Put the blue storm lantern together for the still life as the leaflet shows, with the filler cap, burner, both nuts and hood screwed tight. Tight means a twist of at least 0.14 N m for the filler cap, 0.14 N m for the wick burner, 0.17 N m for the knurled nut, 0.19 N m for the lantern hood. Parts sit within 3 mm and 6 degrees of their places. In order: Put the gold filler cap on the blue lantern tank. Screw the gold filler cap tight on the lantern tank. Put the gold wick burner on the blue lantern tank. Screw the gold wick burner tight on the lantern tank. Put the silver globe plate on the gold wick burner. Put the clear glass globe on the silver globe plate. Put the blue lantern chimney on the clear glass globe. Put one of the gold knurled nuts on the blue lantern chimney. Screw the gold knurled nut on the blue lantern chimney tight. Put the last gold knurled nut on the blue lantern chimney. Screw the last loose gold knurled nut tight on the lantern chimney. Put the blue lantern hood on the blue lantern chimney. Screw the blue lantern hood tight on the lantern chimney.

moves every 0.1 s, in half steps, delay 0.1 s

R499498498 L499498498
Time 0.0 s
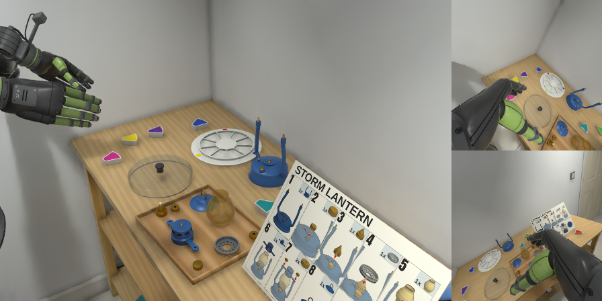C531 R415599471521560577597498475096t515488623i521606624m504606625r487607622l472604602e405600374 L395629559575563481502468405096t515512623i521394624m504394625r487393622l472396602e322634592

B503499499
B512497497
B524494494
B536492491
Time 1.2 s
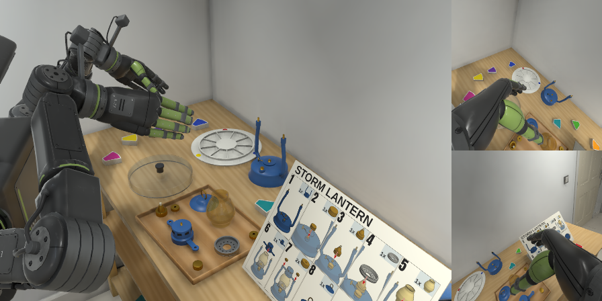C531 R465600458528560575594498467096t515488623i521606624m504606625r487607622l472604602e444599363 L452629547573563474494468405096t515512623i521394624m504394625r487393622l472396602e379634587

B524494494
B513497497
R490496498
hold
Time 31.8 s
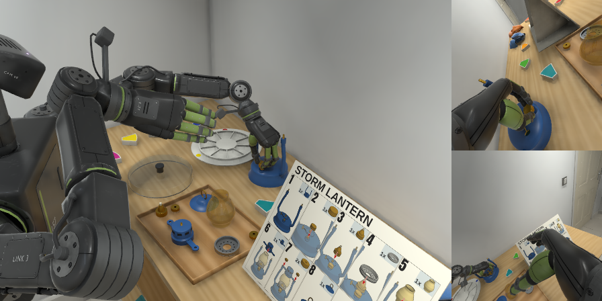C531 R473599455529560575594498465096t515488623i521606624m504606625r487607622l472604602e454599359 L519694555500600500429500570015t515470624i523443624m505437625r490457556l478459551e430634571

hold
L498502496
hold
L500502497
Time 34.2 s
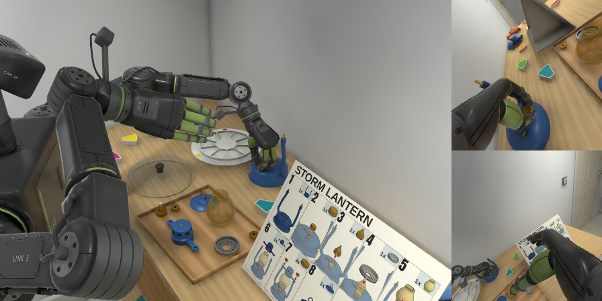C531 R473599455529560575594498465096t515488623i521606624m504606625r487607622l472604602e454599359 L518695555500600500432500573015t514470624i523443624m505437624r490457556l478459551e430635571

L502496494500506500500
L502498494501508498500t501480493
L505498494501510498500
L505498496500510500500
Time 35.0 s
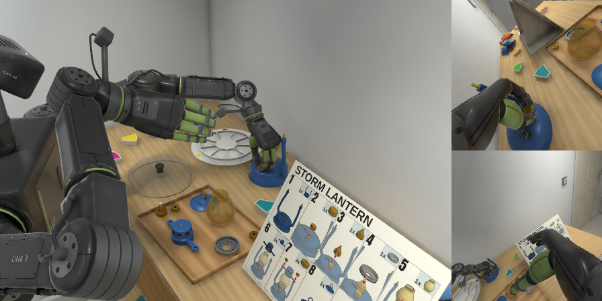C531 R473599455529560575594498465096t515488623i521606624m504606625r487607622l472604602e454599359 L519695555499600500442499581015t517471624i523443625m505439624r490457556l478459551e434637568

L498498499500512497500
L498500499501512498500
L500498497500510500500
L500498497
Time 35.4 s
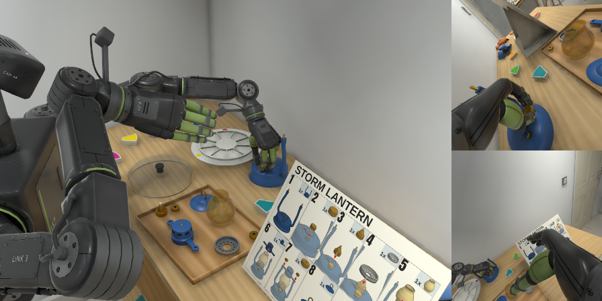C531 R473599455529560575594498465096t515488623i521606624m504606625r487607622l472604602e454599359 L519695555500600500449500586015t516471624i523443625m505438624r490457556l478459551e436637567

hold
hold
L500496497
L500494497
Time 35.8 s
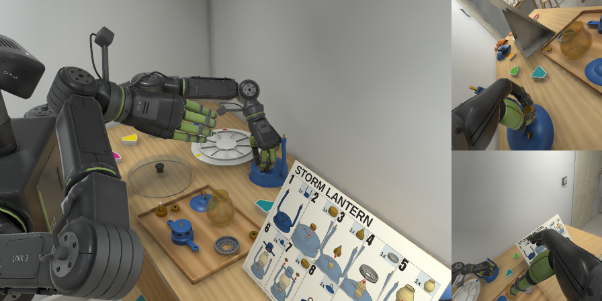C531 R473599455529560575594498465096t515488623i521606624m504606625r487607622l472604602e454599359 L519695555500600499450500586015t516470624i523443625m505438624r490457556l478459551e437638566

Lt497480493
hold
hold
L501494498
hold
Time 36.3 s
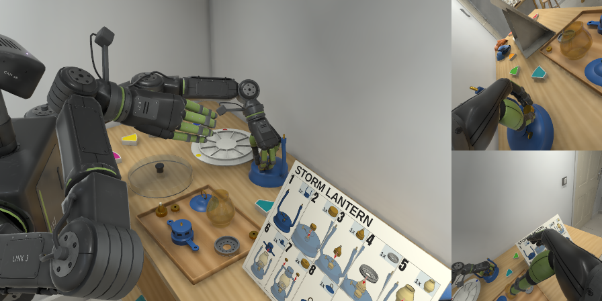C531 R473599455529560575594498465096t515488623i521606624m504606625r487607622l472604602e454599359 L519695555500600500450500586015t515470624i523443625m505438624r490457556l478459551e437637566

L500494497501500498500
hold
hold
Lt497485495i500503498m500510496
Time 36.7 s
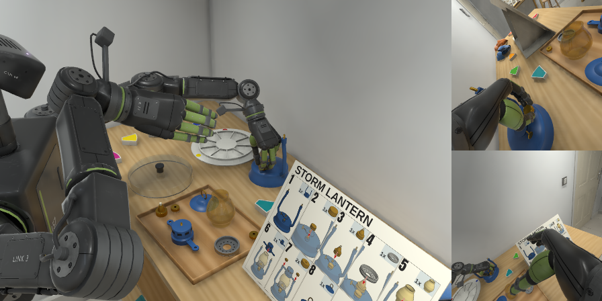C531 R473599455529560575594498465096t515488623i521606624m504606625r487607622l472604602e454599359 L519695555500600500450500586015t515470624i523443625m505438624r490457556l478459551e436637566

Lt499495499i500501500m500503499
Lt500501500i500499500m500499500
Lt500503500i500497500m500497500
Lt500505500i500495500m500495500
L498498499t500507500i500487500m500492500r500502504l500501504
Lt500505500m501495500r500501504l500501503
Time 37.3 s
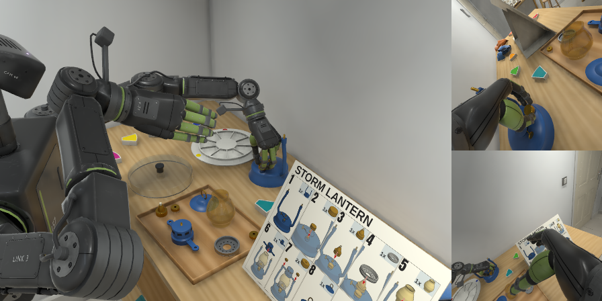C531 R473599455529560575594498465096t515488623i521606624m504606625r487607622l472604602e454599359 L519694555500600500450500586022t515474624i523440625m505434625r490457556l478459551e436637566

Lt500502500i500493500r500502507l501502505
L497496498i500498501m501500501l500500503
L497486498500494500500r500500504l500500503
L497476500500486500500r500500502l500500503
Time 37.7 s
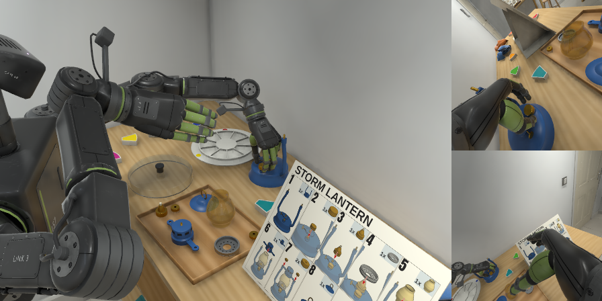C531 R473599455529560575594498465096t515488623i521606624m504606625r487607622l472604602e454599359 L519695555500600500450500586035t515478624i523429625m506429625r490460563l478460556e437637566

L499478502500478500500r500500502l501500502
L499484502500472500500
L499488502500474500500m500499500r500500501l501500501
L498492499500482500500
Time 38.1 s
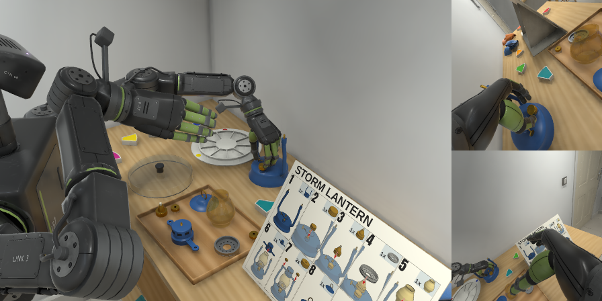C531 R473599455529560575594498465096t515488623i521606624m504606625r487607622l472604602e454599359 L519691556500600500435500576034t515478624i523429626m506429626r490460565l479460558e431635570

L500494497500496500500l500501501
L498496499500510500500
L497498498500516500500
L498498496501514498500
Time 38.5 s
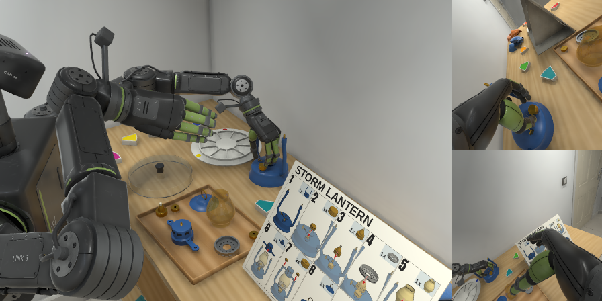C531 R473599455529560575594498465096t515488623i521606624m504606625r487607622l472604602e454599359 L519690556500600500434500575035t515478624i523429626m506428626r490460566l479461560e431635570

hold
L497496498500502500500
hold
hold
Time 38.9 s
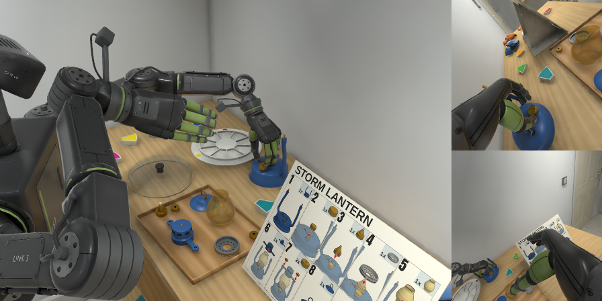C531 R473599455529560575594498465096t515488623i521606624m504606625r487607622l472604602e454599359 L519690555500600500439500579035t515478624i523429626m506428626r490460566l478461560e433635569

L498498499
Lt500503501i500495501m500504498
Lt500513502i498484502m499517486
Lt500525501i496475500m499526469
Lt500529498i494476498m500522460
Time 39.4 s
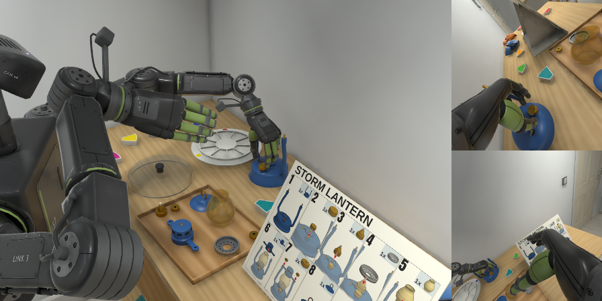C531 R473599455529560575594498465096t515488623i521606624m504606625r487607622l472604602e454599359 L519690555500600500439500579047t515491626i521413628m505446610r490460566l478461560e433635569

Lt500521497i494482496m501510469
Lm501502481
hold
Lm500500495
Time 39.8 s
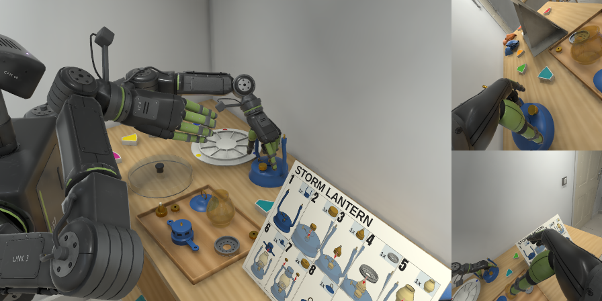C531 R473599455529560575594498465096t515488623i521606624m504606625r487607622l472604602e454599359 L519690555500600500439500579071t515511623i516395624m506456577r490460566l478461560e433635569

Lm500500498
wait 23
Lt500499500i499502501
Lt500489501i499518502
Lt500485501
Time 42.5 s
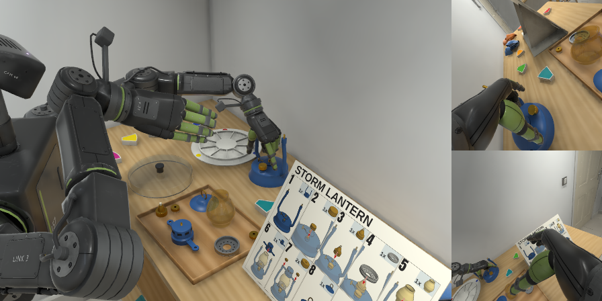C531 R473599455529560575594498465096t515488623i521606624m504606625r487607622l472604602e454599359 L519690556500600500439500579070t515511623i515396624m506456574r490460566l478461560e433635569

Lt500485501
Lt500487500i500509499
Lt500487500i500510500
Lt500487500i500511500
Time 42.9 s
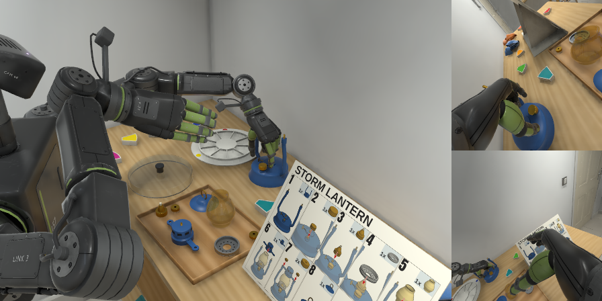C531 R473599455529560575594498465096t515488623i521606624m504606625r487607622l472604602e454599359 L519690556500600500439500579041t515492624i514416625m506456574r490460566l478461560e433635569

Lt500489500i500510500
Lt500492500i500506500
Lt500498500i500504500
Lt500498500
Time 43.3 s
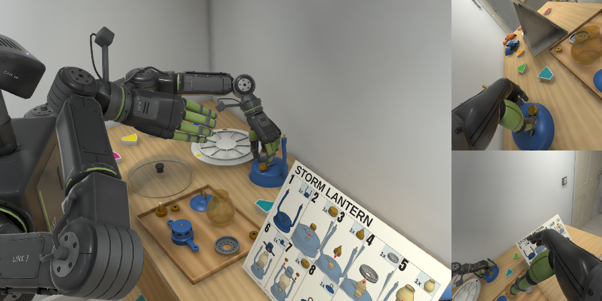C531 R473599455529560575594498465096t515488623i521606624m504606625r487607622l472604602e454599359 L519690556500600500439500579023t515479624i515427625m506457574r490460566l478461560e433635569

Lt501498499i501506499
Lt501490498i502511498m500500497r500500498l501499498
Lt500499500i500499500m500500501r500500501l501500500
Li499496501m500500501r500500501
L498498499500492500500
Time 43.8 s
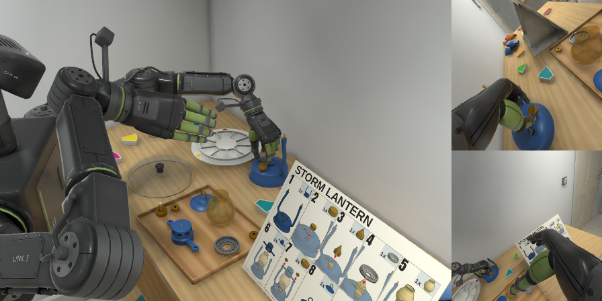C531 R473599455529560575594498465096t515488623i521606624m504606625r487607622l472604602e454599359 L519690556500600500439500579013t516474623i516434624m506457573r490460565l479461559e433635569

L498496499500480500500
L498502499500480500500e484492511
L498512499500488500500
L500518497
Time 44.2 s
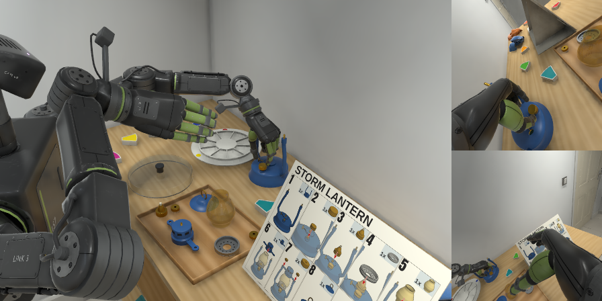C531 R473599455529560575594498465096t515488623i521606624m504606625r487607622l472604602e454599359 L519691556500600500431500572019t515477624i515429626m506457574r490460566l479461560e430634571

L500522497
L500514497
hold
hold
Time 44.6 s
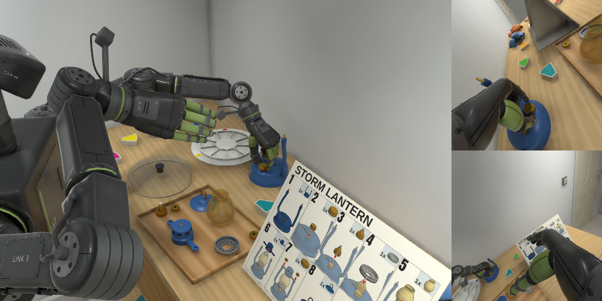C531 R473599455529560575594498465096t515488623i521606624m504606625r487607622l472604602e454599359 L519695556499600500429500571020t515477624i515429626m506457574r490460566l479461560e431636571

hold
Lt500499500i500502500
Lt500495500i500506500
hold
Lt500495500i500506500
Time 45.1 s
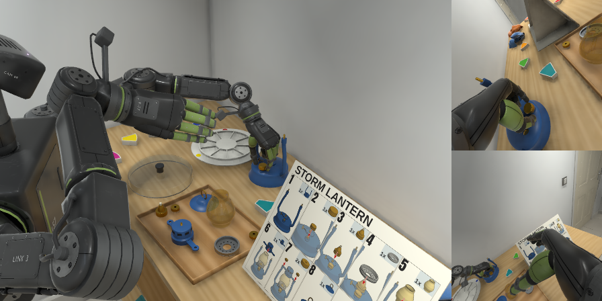C531 R473599455529560575594498465096t515488623i521606624m504606625r487607622l472604602e454599359 L519695556500600500429500571017t515476624i515431626m506457574r490460566l479461560e430636571

Lt500496500i500502499
Lt500496500
Lt500499500
Lt500498499i501507499m500500499r500500499l500500499
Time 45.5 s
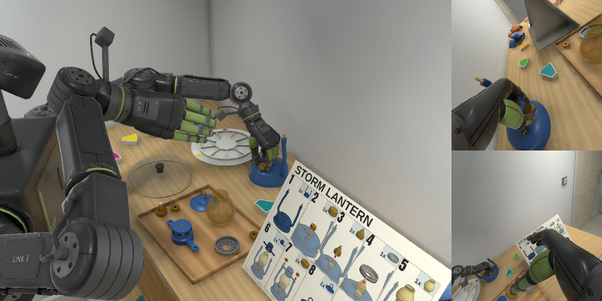C531 R473599455529560575594498465096t515488623i521606624m504606625r487607622l472604602e454599359 L519695556500600500429500571011t515471624i515433625m506456574r490460566l479461560e431636571

Lt500495498i501510498m500500497r500500497l500500498
Ll500500497
Li501508498m500500497r500500497
Lm500500497r500500497l501500497
Lm500500497r500500497
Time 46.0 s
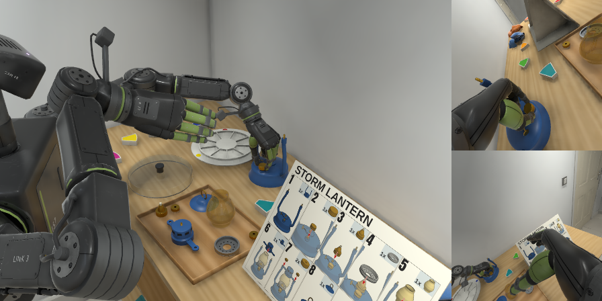C531 R473599455529560575594498465096t515488623i521606624m504606625r487607622l472604602e454599359 L519695555500600500429500571010t515470624i515435625m506456571r490460563l479461557e431636571

Lm500500497r500500497l500499498
hold
Lm500500497r500499498l500499499
hold
hold
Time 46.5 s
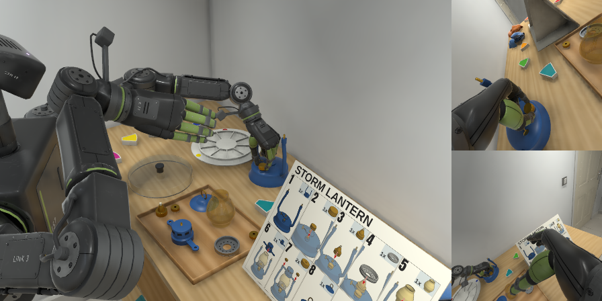C531 R473599455529560575594498465096t515488623i521606624m504606625r487607622l472604602e454599359 L519695555500600500429500571010t515470624i515435625m507456566r490459559l479460554e431636571

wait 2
Lt501494499i501506499m500500501r500500501l500500501
Lt500502500i500498500m500500502r500500502
Lt500505500i500495500m500500503r500500503l500500502
Lm500500503l501501502
Lt501503500i499498500r500501502l501501502
Lm500500502r500501502l500500502
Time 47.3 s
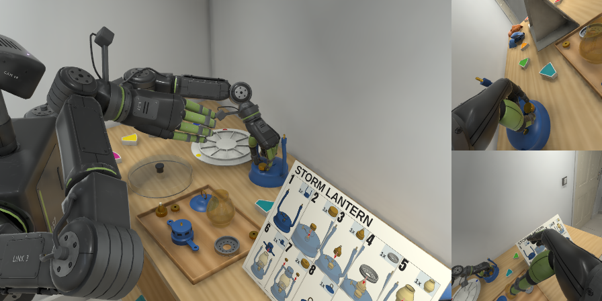C531 R473599455529560575594498465096t515488623i521606624m504606625r487607622l472604602e454599360 L519695556500600500429500571016t515474624i515431626m507456568r490459562l479460556e430636571

Lt502500500m500500502
Lt501497500i500503500
Lt501493499i501508499r500500501l501500501
Lt500490498i501511498m500500501
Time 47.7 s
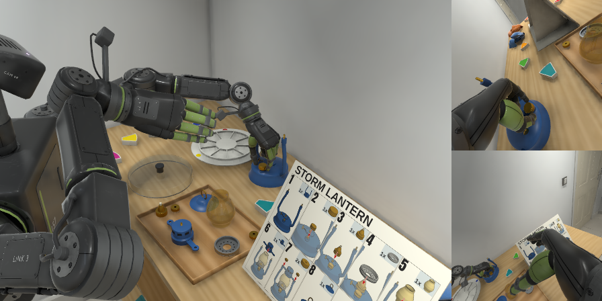C531 R473599455529560575594498465096t515488623i521606624m504606625r487607622l472604602e454599359 L519695556500600500429500571016t517474624i515430626m507457571r490460563l478460557e430636571

Lt498491498i502510498r500500501
Lt497493499m500500501l500500501
Lt496493499i502509498
Lt496492498i503509498r500500501
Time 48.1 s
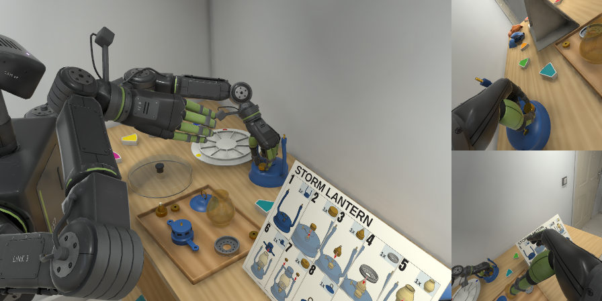C531 R473599455529560575594498465096t515488623i521606624m504606625r487607622l472604602e454599359 L519695556500600500429500571009t516470623i516434625m507457571r491460564l479460558e431636571

Lt495491498i505509498m500499501
Lt495490498i506510498
Lt495489499i505511498
Lt496488499i503511498
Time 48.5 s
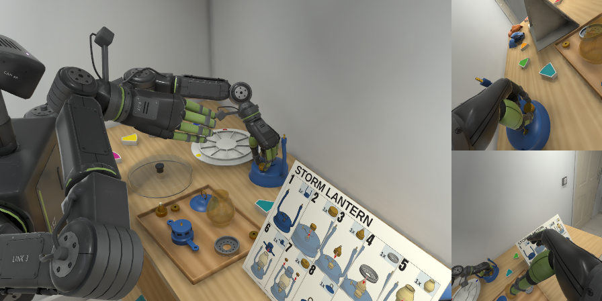C531 R473599455529560575594498465096t515488623i521606624m504606625r487607622l472604602e454599359 L519695556500600500429500571008t510469624i521436626m507456572r491460565l479460559e430636571

Li502510498
Lt495496499i503502500
Lt495499499i504499500
Lt494501500i504497500
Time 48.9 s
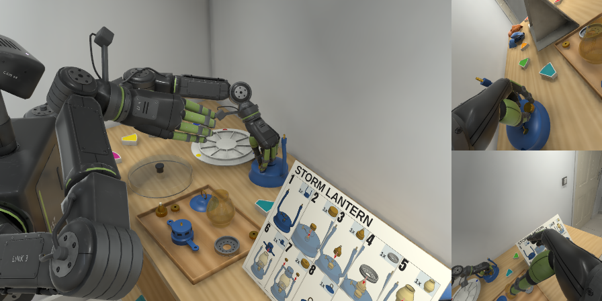C531 R473599455529560575594498465096t515488623i521606624m504606625r487607622l472604602e454599359 L519695556500600500429500571003t502466624i528440626m507456573r491460565l479460559e430636571

Lt498503500i501496500
Lt505506500i495493500
Lt513508500i488492500
Lt516507500i485494500
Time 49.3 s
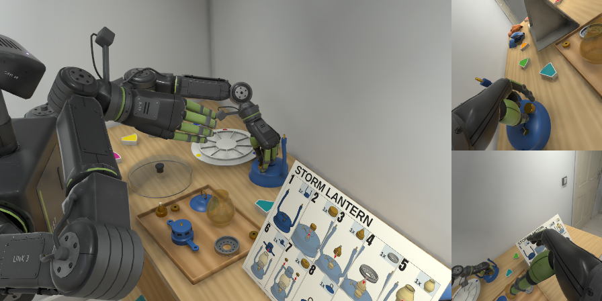C531 R473599455529560575594498465096t515488623i521606624m504606625r487607622l472604602e454599359 L519695556500600500429500571010t502470624i527434626m507456573r491460565l479460559e431636571

Lt512502499i490499499
Lt506496499i495505499
Lt502491498i500509499
Lt501490498i501510499
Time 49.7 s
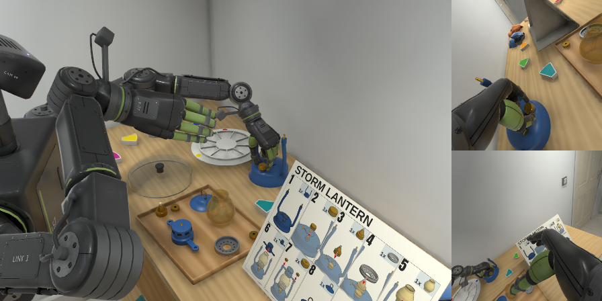C531 R473599455529560575594498465096t515488623i521606624m504606625r487607622l472604602e454599359 L519695556500600500429500571014t516473624i515432625m507456573r491460565l479460559e431636571

Lt498492499i501509499
Lt497493499i502509498
Lt496493499i503509498
Lt496492498i505509497
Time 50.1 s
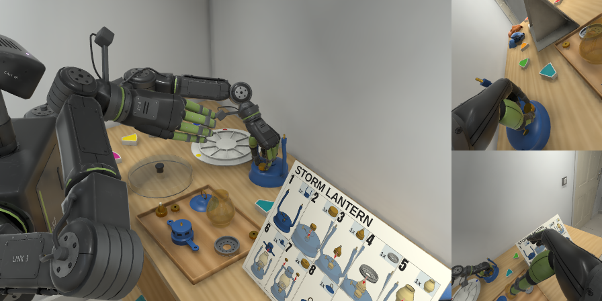C531 R473599455529560575594498465096t515488623i521606624m504606625r487607622l472604602e454599359 L519695555500600500429500571010t515470624i516435626m507456573r491460565l479460559e431636571

Lt495491498i506510498
Lt494489498i505510498
Lt495488499i504511498
Lt496488499i502511498
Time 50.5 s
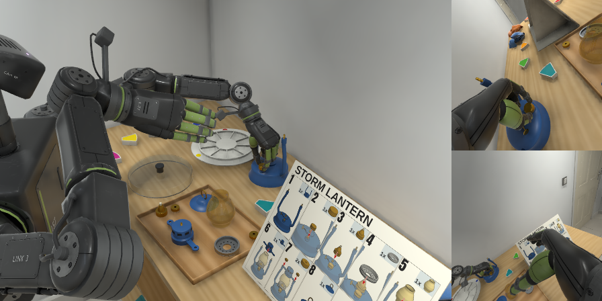C531 R473599455529560575594498465096t515488623i521606624m504606625r487607622l472604602e454599360 L519695556500600500429500571006t507468624i525438626m507456573r491460565l479460559e430636571

hold
Lt496498499i503501499
Lt495501499i505498499
Lt496502500i504496500
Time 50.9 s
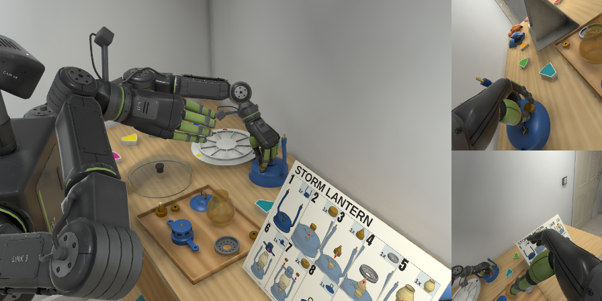C531 R473599455529560575594498465096t515488623i521606624m504606625r487607622l472604602e454599359 L519695556500600500429500571002t501465624i528441625m507456573r491460565l479460559e430636571

Lt502505500i498494500
Lt510508500i490492500
Lt516508500i485493500
Lt514504499i488497500
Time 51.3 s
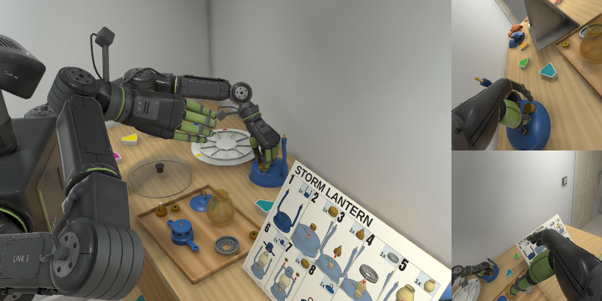C531 R473599455529560575594498465096t515488623i521606624m504606625r487607622l472604602e454599359 L519695556500600500429500571012t506471624i524433625m507456573r491460565l479460559e431636571

Lt508499499i493502500
Lt503493499i498507499
Lt501490499i501510499
Lt499491499i502510499
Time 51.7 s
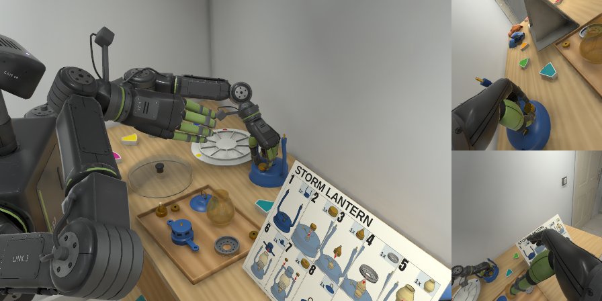C531 R473599455529560575594498465096t515488623i521606624m504606625r487607622l472604602e454599359 L519695556500600500429500571011t516470623i515434625m507456573r491460565l479460559e431636571

Lt498493498i502509498
Lt496493498i502509498
Lt496492498i504509497
Lt494491498i505509497
Lt494490498i505510497
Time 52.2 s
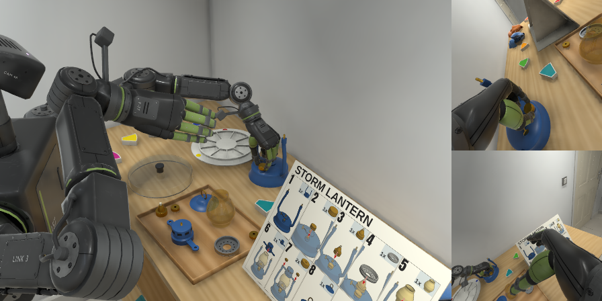C531 R473599455529560575594498465096t515488623i521606624m504606625r487607622l472604602e454599359 L519695555500600500429500571010t514470624i517435626m507456573r491460565l479460559e431636571

L498498499t494489499i504510498
Lt496488499i503511498
Li502511498
Lt496497499i503502500
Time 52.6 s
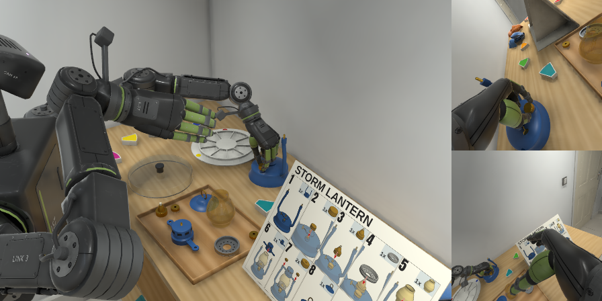C531 R473599455529560575594498465096t515488623i521606624m504606625r487607622l472604602e454599360 L519695556500600500429500571005t505467624i525439625m507456573r491460565l479460559e430636571

Lt495500499i504499500
Lt495501500i504497500
Lt500504500i501495500
Lt508507500i494492500
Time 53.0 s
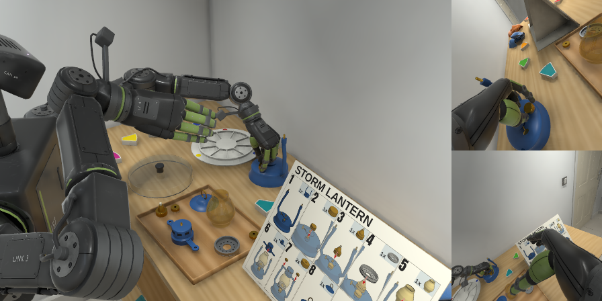C531 R473599455529560575594498465096t515488623i521606624m504606625r487607622l472604602e454599359 L519695556500600500429500571003t499466624i530440625m507456573r491460565l479460559e431636571

Lt515508500i487492500
Lt515506500i485495500
Lt510501500i490500500
Lt505495499i497506499
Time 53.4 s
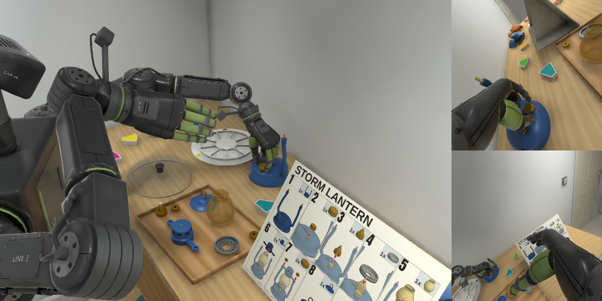C531 R473599455529560575594498465096t515488623i521606624m504606625r487607622l472604602e454599359 L519695556500600500429500571016t512474624i519431626m507456573r491460565l479460559e431636571

Lt502490499i501510499
Lt500490498i501510498
Lt498493498
Lt497493498i502509498
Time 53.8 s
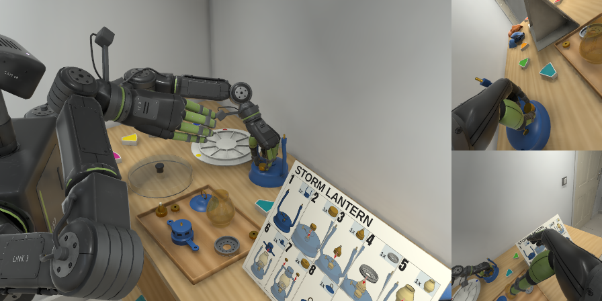C531 R473599455529560575594498465096t515488623i521606624m504606625r487607622l472604602e454599359 L519695555500600500429500571009t517469624i515435625m507456573r491460565l479460559e431636571

Lt496493498i504509498
Lt495492498i505509498
Lt494490499i505510498
Lt494489499i505511498
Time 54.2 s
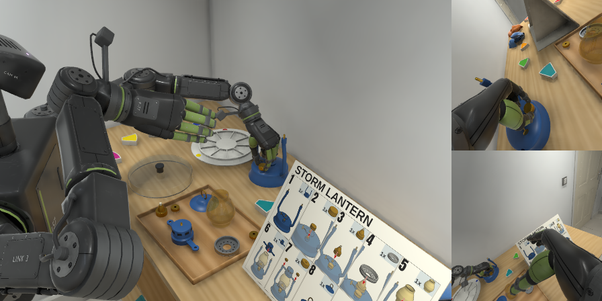C531 R473599455529560575594498465096t515488623i521606624m504606625r487607622l472604602e454599359 L519695556500600500429500571009t512469624i520436626m507456573r491460565l479460559e430636571

Lt495488499i504511498
Lt497488498i502510498
Li500509498
Lt495499499i503500500
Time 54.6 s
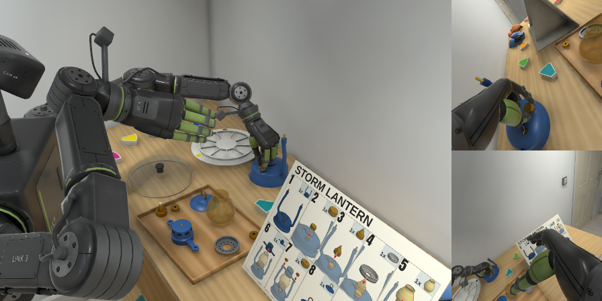C531 R473599455529560575594498465096t515488623i521606624m504606625r487607622l472604602e454599359 L519695556500600500429500571003t504466624i527441626m507456573r491460565l479460559e430636571

Lt494501500i505497500
Lt496503500i503495500
Lt504506500i497493500
Lt512508500i489492500
